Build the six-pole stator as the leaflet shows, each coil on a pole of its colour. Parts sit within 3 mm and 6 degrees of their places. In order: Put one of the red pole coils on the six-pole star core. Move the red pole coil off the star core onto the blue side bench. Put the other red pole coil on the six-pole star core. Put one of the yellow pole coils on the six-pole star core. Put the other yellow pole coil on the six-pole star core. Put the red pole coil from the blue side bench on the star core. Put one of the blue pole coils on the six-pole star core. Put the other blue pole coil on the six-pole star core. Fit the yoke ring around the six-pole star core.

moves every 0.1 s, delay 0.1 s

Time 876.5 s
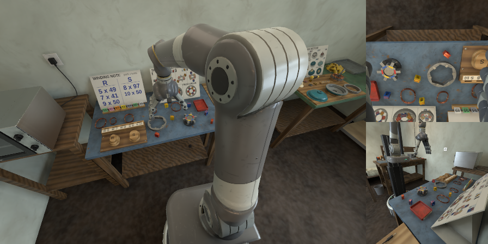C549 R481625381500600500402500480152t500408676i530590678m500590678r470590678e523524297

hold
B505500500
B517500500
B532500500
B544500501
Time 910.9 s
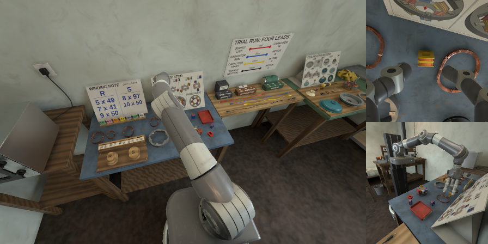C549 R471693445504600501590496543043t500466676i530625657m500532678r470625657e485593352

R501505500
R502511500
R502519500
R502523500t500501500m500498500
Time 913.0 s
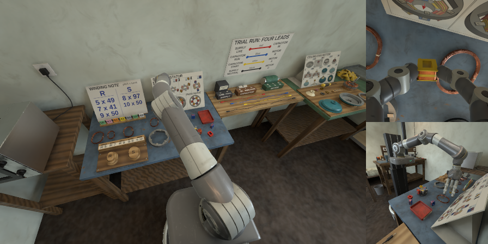C549 R472694445504600501590496544023t500476675i530606671m500523677r470606671e485592352

hold
Ri500495502r500495502
R502500499
R506499498500502500500
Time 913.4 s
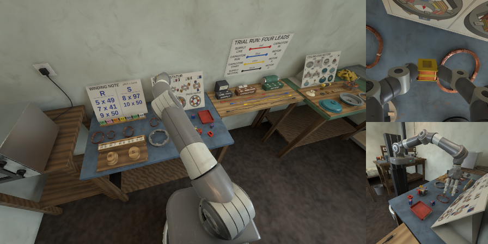C549 R472693445504600501590496544023t500476675i530599675m500523677r470599675e485592352

R512499495500505500500i500498501r500498501
R524500490500509500500e499484494
R536501485499513500500e500479492
R545500482499516501500e505476493
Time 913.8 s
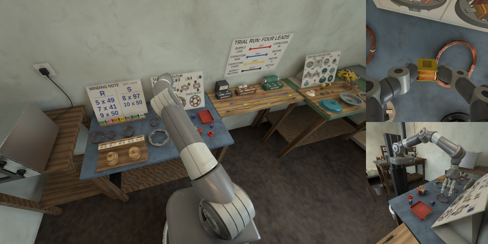C549 R478693442504600501593496536023t500476675i530595676m500523677r470595676e485588350

R551501480499518500500
R552502478499519500500
R550501478499518499500
R550501478499518499500
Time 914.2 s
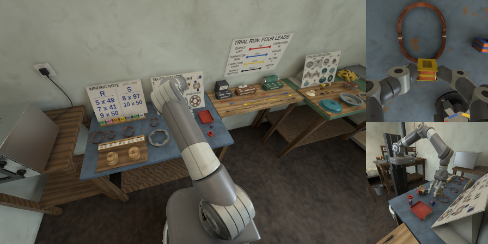C549 R502694432503600499600497506023t500476675i530594677m500523677r470594677e489576347

R549503479499518499500
R545506480499516499500
R537509482499514499500
R522509487499509499500
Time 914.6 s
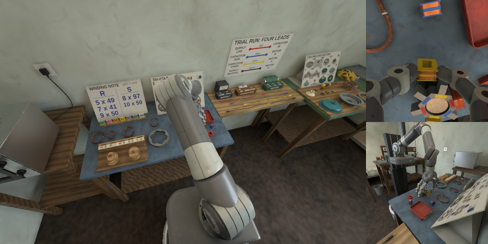C549 R520696424503600497598497483023t500476675i530594677m500523677r470594677e493572347

R508509491500503500500
R501506495500501500500
hold
hold
